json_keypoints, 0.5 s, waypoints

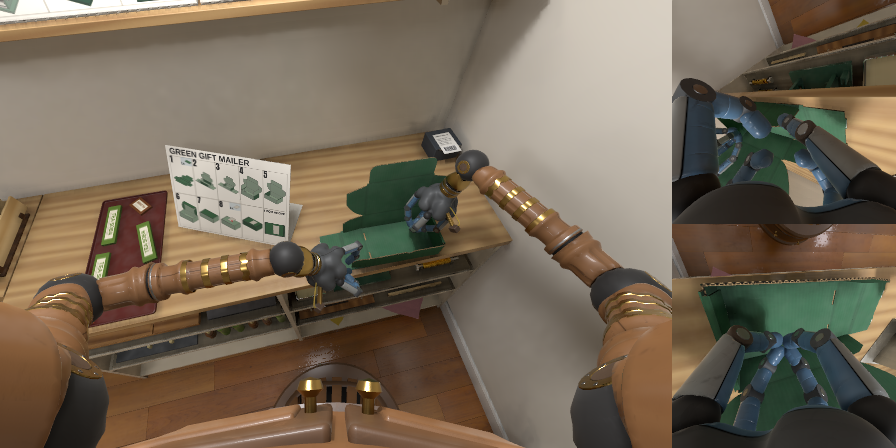R 637 -251 89, -8 34 -94, 55 80 24, 7, tips 0 -15 176, 11 -1 175, 0 12 175, -11 0 175. L 471 -29 84, 26 -53 -81, -55 61 -57, 15, tips 0 0 179, 34 0 132, 0 -34 132, -34 0 132. Base. Head 1 57. Camera 106 0 923, 54 1 -84, 2 -100 0
{"right": {"points": [646.3, -291.7, 201.2, 629.5, -262.1, 85.3, 644.8, -240.2, 92.0], "thumb": [0.0, -15.4, 175.8], "index": [11.0, -1.0, 175.1], "middle": [0.4, 11.7, 175.1], "ring": [-11.0, -0.4, 174.6]}, "left": {"points": [439.9, 34.7, 180.6, 461.5, -18.2, 73.7, 480.5, -39.3, 93.5], "thumb": [0.0, 0.3, 178.9], "index": [33.8, -0.1, 131.7], "middle": [0.3, -33.9, 131.6], "ring": [-34.3, 0.1, 132.2]}, "base": [0.0, 0.0, 0.000], "head": [0.020, 0.999]}

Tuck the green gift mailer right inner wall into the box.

{"right": {"points": [648.5, -288.1, 129.3, 629.3, -263.4, 12.0, 649.9, -233.1, 21.0], "thumb": [0.0, -19.4, 178.8], "index": [19.0, 0.0, 179.1], "middle": [0.4, 18.7, 179.1], "ring": [-19.0, -0.4, 178.6]}, "left": {"points": [439.7, 34.9, 180.6, 461.2, -17.8, 73.5, 480.4, -39.2, 93.6], "index": [33.9, -0.1, 131.8], "middle": [0.3, -34.0, 131.5], "ring": [-34.4, 0.2, 132.1]}, "base": [0.0, -0.2, 0.000]}
